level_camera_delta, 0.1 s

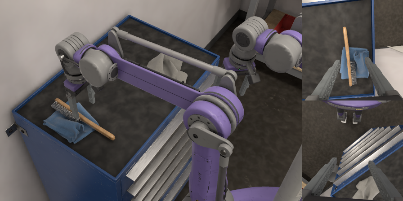R 257 836 735, -5 100 3, -98 -4 -18, 80. L -185 879 706, 0 100 0, -58 0 -82, 63. Camera 1974, 2 77 64, 100 -2 0

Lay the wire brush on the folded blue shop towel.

R500500500500500500500 L508467472500500500517
